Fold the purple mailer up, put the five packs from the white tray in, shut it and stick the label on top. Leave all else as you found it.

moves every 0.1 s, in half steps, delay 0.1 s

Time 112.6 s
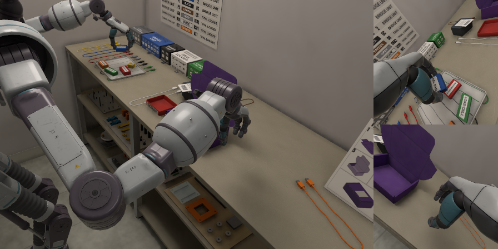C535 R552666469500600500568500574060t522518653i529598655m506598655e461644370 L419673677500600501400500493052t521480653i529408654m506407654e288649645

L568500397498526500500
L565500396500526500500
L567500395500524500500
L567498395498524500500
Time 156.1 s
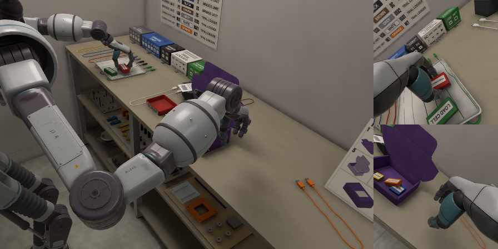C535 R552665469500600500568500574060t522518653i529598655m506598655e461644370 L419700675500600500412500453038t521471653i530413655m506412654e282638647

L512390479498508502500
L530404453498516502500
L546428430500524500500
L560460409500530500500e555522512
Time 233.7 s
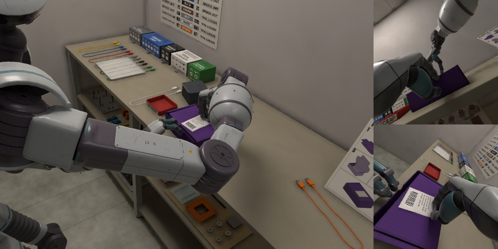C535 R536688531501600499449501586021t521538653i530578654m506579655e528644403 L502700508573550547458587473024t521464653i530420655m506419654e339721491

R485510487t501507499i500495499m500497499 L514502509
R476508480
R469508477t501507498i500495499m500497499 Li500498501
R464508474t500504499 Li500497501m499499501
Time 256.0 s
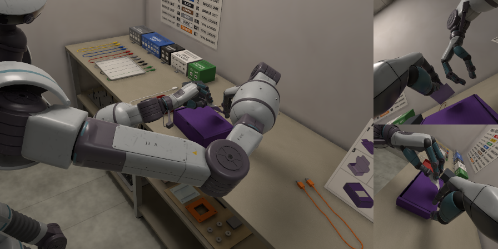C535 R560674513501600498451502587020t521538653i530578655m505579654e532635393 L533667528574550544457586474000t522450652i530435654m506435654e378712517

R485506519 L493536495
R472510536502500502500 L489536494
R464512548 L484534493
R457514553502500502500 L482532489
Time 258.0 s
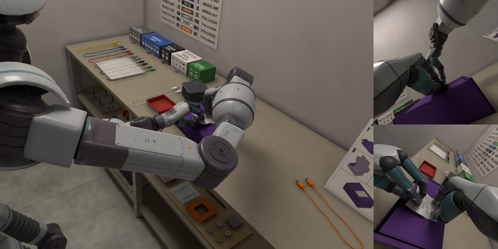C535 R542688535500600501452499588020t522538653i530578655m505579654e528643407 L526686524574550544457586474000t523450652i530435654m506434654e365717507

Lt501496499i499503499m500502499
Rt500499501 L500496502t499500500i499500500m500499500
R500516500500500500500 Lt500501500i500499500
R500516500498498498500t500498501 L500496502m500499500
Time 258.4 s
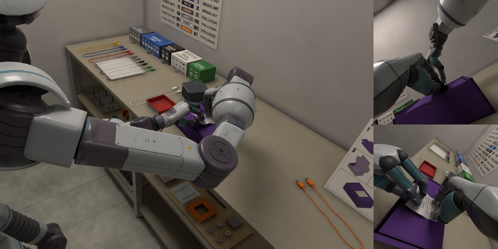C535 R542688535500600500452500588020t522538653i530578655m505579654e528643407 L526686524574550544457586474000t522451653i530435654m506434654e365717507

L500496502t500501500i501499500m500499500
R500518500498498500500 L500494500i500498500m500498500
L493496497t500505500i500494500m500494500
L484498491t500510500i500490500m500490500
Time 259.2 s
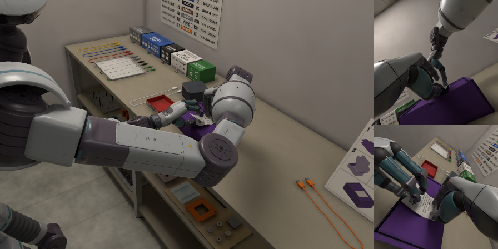C535 R541688535501600498451502587020t523537653i530577654m506579654e528643409 L522684522574550545457587474024t521465652i530421654m506421654e362718506

Rt497499500 L456514472t500496501e454504484
Rt496499500 L448522465500498500500t500494501e444506472
L455538468t500496501
Rt496500500 L474556481
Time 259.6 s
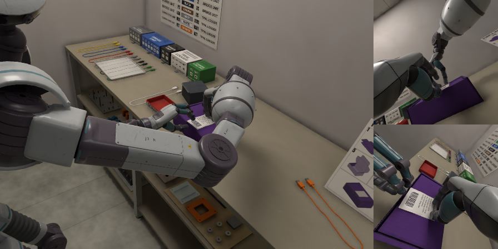C535 R541688535501600498451502587020t523537653i530577654m506579654e528643408 L512686516574550545457587474026t521466653i530420654m506420654e352719502

Rt496500500i500502501m499500500 L495572497
Rm499499500 L509576506e488504480
Rt495500500 L516562509
L520534510
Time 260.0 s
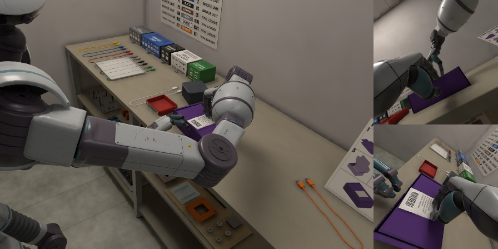C535 R541688535501600499451501587020t522538653i530578654m506579654e528643408 L509698513574550545457587474024t522464653i530420654m506420654e346720496

L516512509
L509504506
hold
Rt498499500 Li499500501
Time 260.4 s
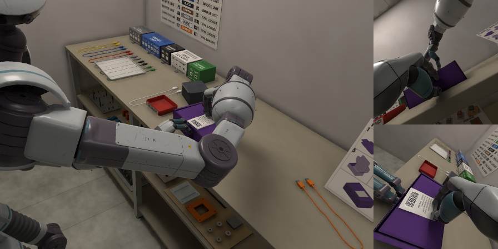C535 R541688535501600499451501587019t520538653i530578654m505578654e528643408 L512703515574550545458587474024t522464653i530420654m506420654e347720496

Ri500503501
hold
R504516501t499499500
R506516501
R511516502i501503501
R513514504t500499500 Li500499500
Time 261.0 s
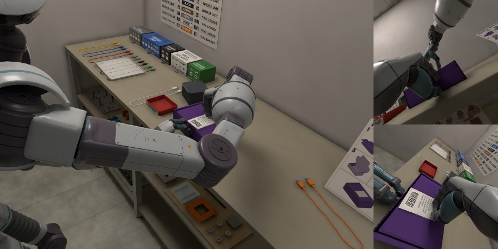C535 R542688535500600499451501587019t520538653i530578655m505578654e528643409 L512703515574550545457587474024t522464653i529420655m506420654e347720496

R515514505
R517514505
R515514503t500499501i499503501 Li501499500
R513514502
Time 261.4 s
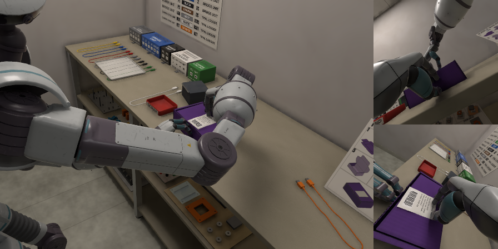C535 R543688536500600499450501587020t521538653i531578655m505578654e527642410 L512703515574550545457587474024t522464653i529420655m506420654e347720496

L502502502
hold
Rt498498500i499502500
hold
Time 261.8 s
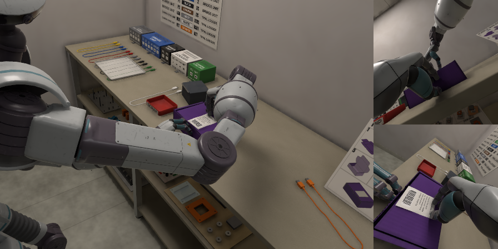C535 R544688536500600499450501587020t522538654i530579655m505578654e527642411 L512703515574550545457587474024t522464653i530420655m506420654e347720496

Li499499500
Rt498498500
hold
L505502503
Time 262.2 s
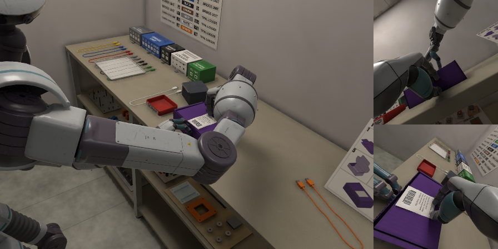C535 R544688536500600499450501587020t522538653i530579655m505578654e527642411 L512703515574550545457587474024t522464653i530420655m506420654e347720496

Ri500501500
hold
hold
R498512500i500500501
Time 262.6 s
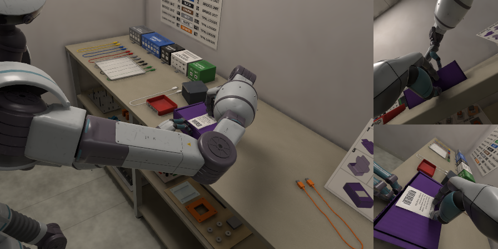C535 R544688536500600499451501587020t522538653i530579654m505578654e527642411 L512703515574550545457587474024t522464653i529420654m506420654e348720496

R492512500
R485512499500502500500
R481512496 Li501498501
R476512492e502502481
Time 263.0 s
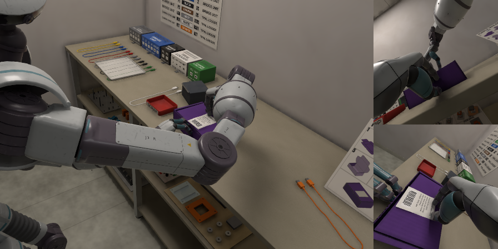C535 R543688536501600499451501587021t519536653i529577655m505578654e528642410 L512703515574550545458587474023t522464653i529421654m506420654e348720496

R473512487t502500500
R474512483t503501500
R476512480
R478512482t502501500i501503500 Li500497501
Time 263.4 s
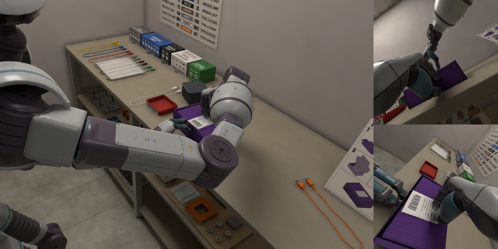C535 R538688534501600499452501587021t520536653i529577655m505578654e528643406 L512703515574550545458587474023t522464653i530421655m506420654e347720496

R481512485
R488512490
Ri501502501 Li500496500
Rm501501500
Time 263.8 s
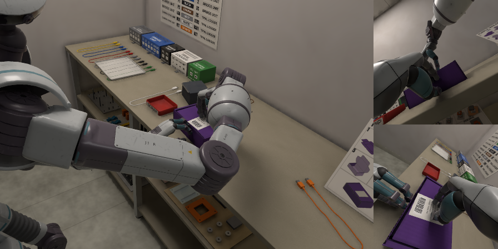C535 R535688531501600499452501587020t520538653i530579654m505578654e528644403 L512703515574550545458587474023t522464653i530421655m506420654e347720496

hold
hold
R495510493
R489512488
R484512483500498500500t501500500 Li499497502
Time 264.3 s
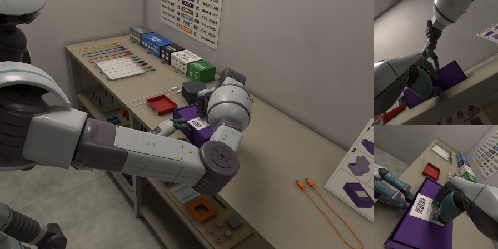C535 R534688531501600499452501587021t521538653i530578655m506579654e528644402 L512703515574550545457587474024t522464653i530420654m506420654e347720496

R482512481i500501500
R477512478
R475512476 Li500496501
R475512476500500502500t502500501
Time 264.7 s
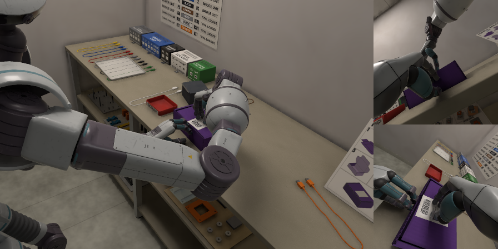C535 R531688528501600500451500587020t521538653i530579655m506579654e528645398 L512703515574550545457587474023t522464653i529421655m506420654e347720496

R475512478t502499501
R475512485 Li500495500
R479512496t503498501i499499500e501500494
R486512511t504497501
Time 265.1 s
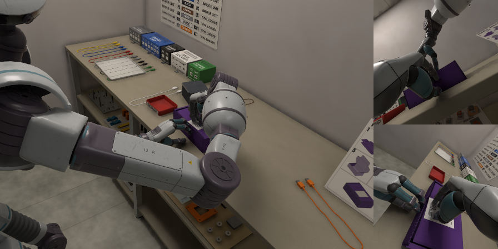C535 R526688524501600500451500587019t520540653i530579655m506579654e528646393 L512703515574550545457587474023t522464653i529420655m506420654e347720496

R498512519i500499500 Li501496501
R511512524
R523512526t503503500
R532512526t500505499
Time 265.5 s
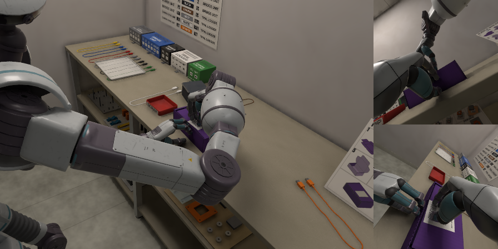C535 R525688526501600499451501587025t524533654i530578655m506579654e529645396 L512703515574550545457587474024t522464653i530419654m506420654e348720496

R536510526t497506499
R538510525t495505499 Li500500501
R536508526t494503499 Li500502500
R536508526t494501499
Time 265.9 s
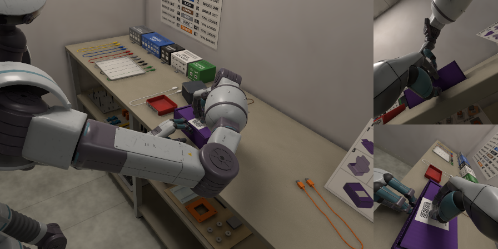C535 R531688531500600499451500587019t527539653i530578655m506579654e528645402 L512703515574550545457587474025t522464653i530417655m506420654e348721496

R536508526t494500499 Li500503499
R533508522
R528506519500500498500t495499500i499500500
R519506513m499499500
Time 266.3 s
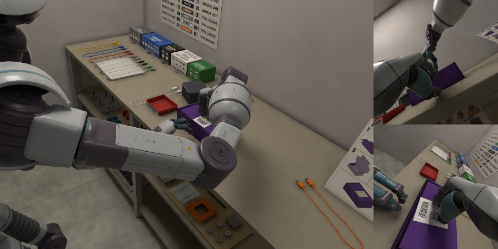C535 R537688536499600500451500587018t521540653i530578655m506579654e527644408 L512703515574550545457587474024t522464653i530419655m506420654e348721496

Ri499501500
Rt499498500
Rt499498500
Rt499498501
R504506499t500498501i501502500m501501500
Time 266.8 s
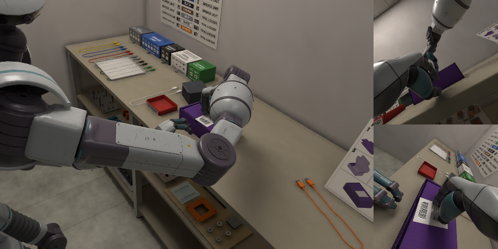C535 R539688538500600500451500587018t520539653i529578654m505578654e527644410 L512703515574550545457587474024t522464653i530420655m506420654e348721496

hold
Ri501501500 L500500500
Rt500497501i500499500
hold
L500502500
Rt500496501
hold
R502508498500496500500t501496501
R501510496498488498500e501494506
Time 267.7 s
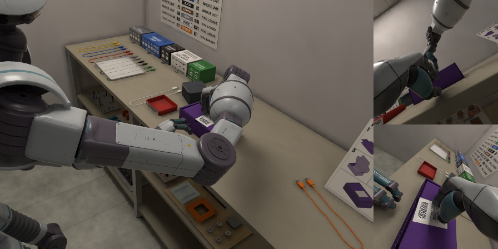C535 R539688538500600500451500587019t521539653i530578654m506579654e527643411 L512703515574550545457587474024t522464653i530420655m506420654e348720496

R494512491498486498500e500496502
R485512487t501495501e502502489
R478512480t502494501
R477512478i500501501
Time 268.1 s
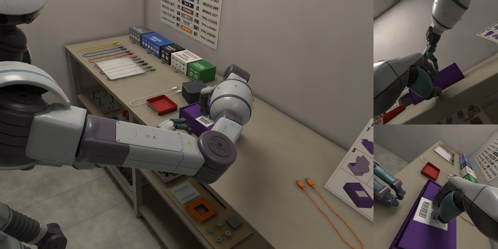C535 R538688537502600499445502583019t519539653i530577654m506579654e527642411 L512703515574550545457587474024t522464653i530420655m506420654e348720496

R475510478
R475510478t504495501
R476510480t504496501i500503501
R479512484t504497501
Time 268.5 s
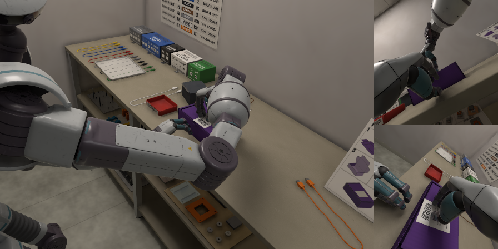C535 R533688533502600499445502583020t520536653i530576654m506579654e528644406 L512703515574550545457587474024t522464653i530420655m506420654e348721496

R484512489t504498501i500504501
Rt505499501
R497512496t505499500i500504500
Rt504500500i501504501
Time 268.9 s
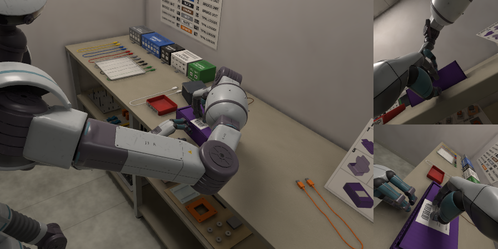C535 R530688531502600499445502583022t521535654i529577655m506579654e528644403 L512703515574550545457587474024t522464653i530420655m506420654e348721496

hold
R500508498t504498500i501506501m500502500 L498500500t500501500i500499500m500498500
R500494498t503494500i500511501m500506501 L493492503t500505500i500495500m500495500
R501474494t502489500i500516500m500509500 L482484510t500508500i500492500m500492500
R510450476t498489500i500517500m500511500 L468468525t500511500i500489500m500490500
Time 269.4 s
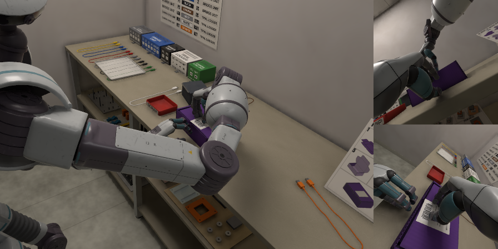C535 R530688531501600499445502583031t525532654i530585655m506582655e528644403 L511702515574550545457587474029t521467653i530417655m506417654e347721496

R519436451500502500500t497490500i500509500m500511500e516466454 L453458540t500511500i500489500m500489500e462484546
R530440425500504500500t497491500i500506500m500511500e517466429 L447446563t500511500i500490500m500489500e456476570
R537448407500504502500e512472414 L448444579e455470582
R541456398498504502500i500501500 L450444591e456464586
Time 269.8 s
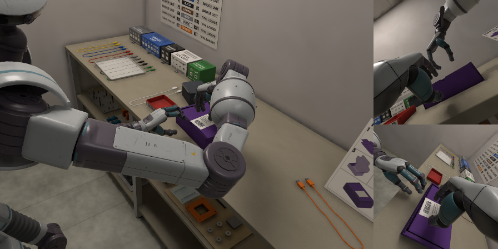C535 R534676520502600499446502584056t522520654i530598655m506596654e531639395 L502693525574550545457587474055t521480654i530404655m506404654e340718504

R543456398498504502500 L451444593e454458586
R541456398498504500500 L451444593e453454584
R541454398498506500500 L448444591e451448583
R541454396 L448444590e451444581
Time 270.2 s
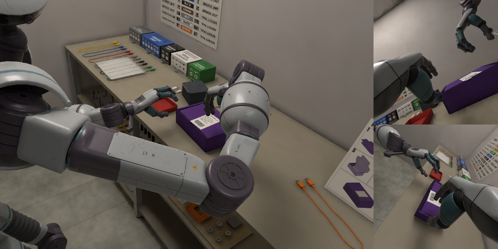C535 R543667500502600499449502586060t522518654i530598655m506598654e532634377 L492682543574550545457586474060t521482653i530402655m506401654e331710522

R541454398498504502500 L452446587e452440577
R538462411500504502500 L463456570e460450559
R531468429 L475468550
R518484458498502500500 L487486525
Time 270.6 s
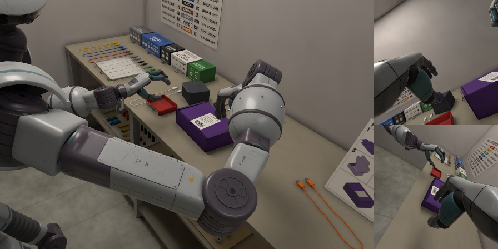C535 R550658481501600500452501588060t522518654i530598655m506598654e531629360 L483671559574550545457586474060t521482653i530402655m506401654e321698537

R507492484
hold
hold
L500500500
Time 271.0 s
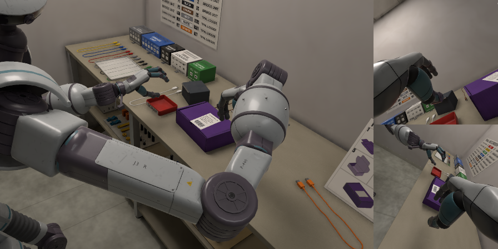C535 R551656477501600499452501588060t522518654i530598655m506598654e530628356 L482670561574550545457587474060t521482653i530402655m506401654e319696539

hold
hold
hold
hold
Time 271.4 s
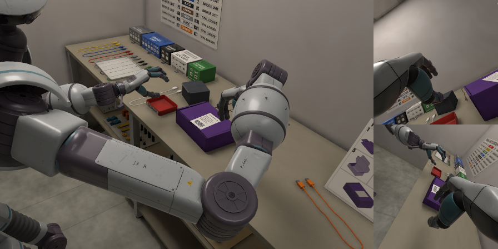C535 R551656477501600499452502588060t522518654i530598655m506598654e530628356 L482670561574550545457587474060t521482653i530402655m506401654e319696539

hold
hold
hold
hold
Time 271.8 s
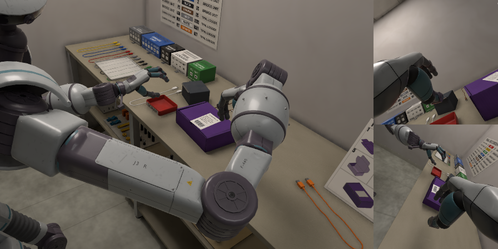C535 R551656477501600499452502588060t522518654i530598655m506598654e530628356 L482670561574550545457587474060t521482653i530402655m506401654e319696539

done
